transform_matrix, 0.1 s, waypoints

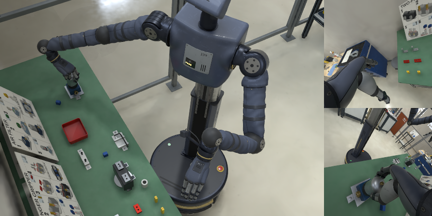R 226 -657 112, 0 0 -100, -7 100 0, 43, tips 15 17 124, 25 75 125, 5 75 125, -10 43 56, -22 42 51. L 554 198 304, 0 0 -100, -100 0 0, 96, tips 15 12 123, 21 -106 124, 4 -106 125, -13 -107 122, -28 -104 102. Base. Camera 1195 387 1658, -53 -27 -80, -48 88 2
right matrix: -0.997 -0.073 -0.001 0.226 -0.073 0.997 -0.003 -0.657 0.001 -0.003 -1.000 0.112; gripper: 0.043; thumb: 0.015 0.017 0.124; index: 0.025 0.075 0.125; middle: 0.005 0.075 0.125; ring: -0.010 0.043 0.056; little: -0.022 0.042 0.051
left matrix: 0.000 -1.000 0.000 0.554 -1.000 0.000 0.001 0.198 -0.001 0.000 -1.000 0.304; gripper: 0.096; thumb: 0.015 0.012 0.123; index: 0.021 -0.106 0.124; middle: 0.004 -0.106 0.125; ring: -0.013 -0.107 0.122; little: -0.028 -0.104 0.102
base: 0.000 0.000 0.000

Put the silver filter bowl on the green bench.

right matrix: -0.948 -0.318 0.002 0.227 -0.318 0.948 -0.001 -0.656 -0.001 -0.001 -1.000 0.113; gripper: 0.029; thumb: 0.020 0.062 0.108; index: 0.021 0.052 0.119; middle: 0.005 0.053 0.118
left matrix: 0.000 -1.000 0.000 0.554 -1.000 0.000 0.000 0.199 0.000 0.000 -1.000 0.304
